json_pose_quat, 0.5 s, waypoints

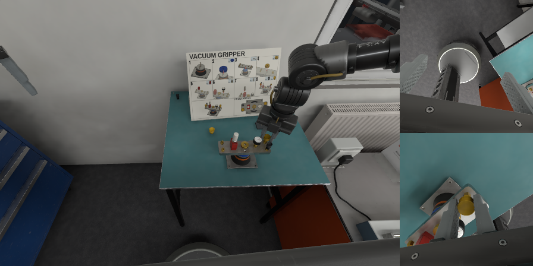R 494 -286 116, 1 2 -100, -56 -83 -2, 22. L 391 340 421, 0 0 -100, 61 -79 0, 110. Base. Camera 126 -7 624, 63 -5 -78, -9 -100 0
{"right": {"position": [0.494, -0.286, 0.116], "rotation": [0.010, -0.956, 0.292, -0.003], "gripper": 0.022}, "left": {"position": [0.391, 0.340, 0.421], "rotation": [0.002, 0.947, 0.321, 0.001], "gripper": 0.110}, "base": [0.000, 0.000, 0.000]}

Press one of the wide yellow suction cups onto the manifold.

{"right": {"position": [0.494, -0.287, 0.106], "gripper": 0.013}, "left": {"position": [0.391, 0.340, 0.420], "rotation": [0.003, 0.947, 0.321, -0.001]}, "base": [0.000, 0.000, 0.001]}
